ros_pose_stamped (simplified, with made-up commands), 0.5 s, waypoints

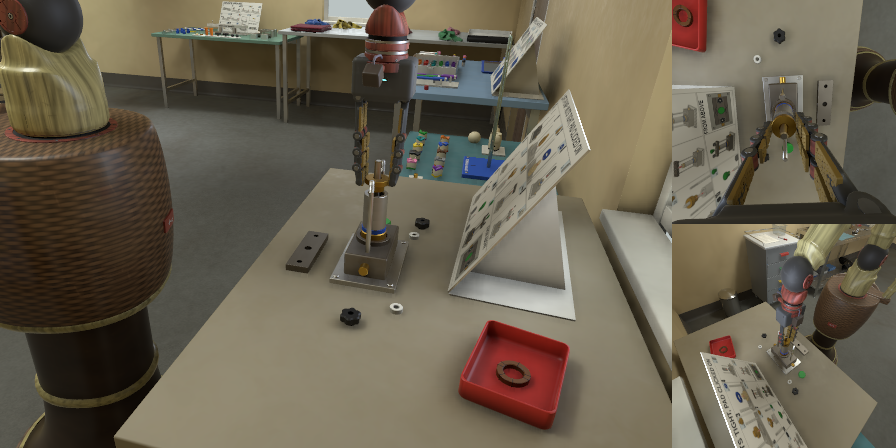R 593 -137 974, 0 0 -100, -96 28 0, 37. Base. Camera 495 -913 1263, 4 89 -44, 100 -3 3
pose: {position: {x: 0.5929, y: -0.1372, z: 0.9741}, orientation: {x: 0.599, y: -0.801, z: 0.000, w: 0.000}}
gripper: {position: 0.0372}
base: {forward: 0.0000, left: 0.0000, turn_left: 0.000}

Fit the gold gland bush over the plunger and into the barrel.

pose: {position: {x: 0.5923, y: -0.1382, z: 0.9614}, orientation: {x: 0.599, y: -0.801, z: -0.001, w: -0.001}}
gripper: {position: 0.0275}
base: {forward: 0.0001, left: -0.0001, turn_left: 0.000}
